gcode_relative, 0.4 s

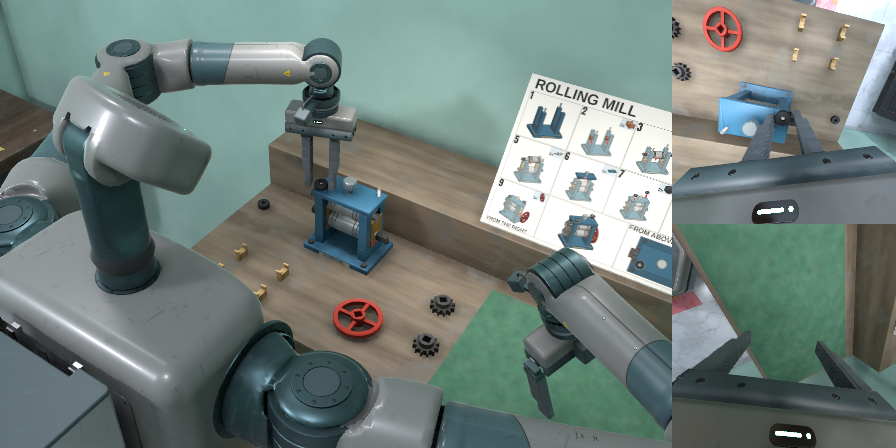R 505 -434 118, 25 -23 -94, 85 -42 33, 120. L 665 160 166, 0 1 -100, -34 94 1, 37. Base. Camera -285 -491 1008, 65 42 -64, 55 -84 1

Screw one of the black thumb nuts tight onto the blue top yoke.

T2 G91 G1 X0.3 Y-0.7 Z-0.2 A0.0 B-0.2 C47.3 S36.7
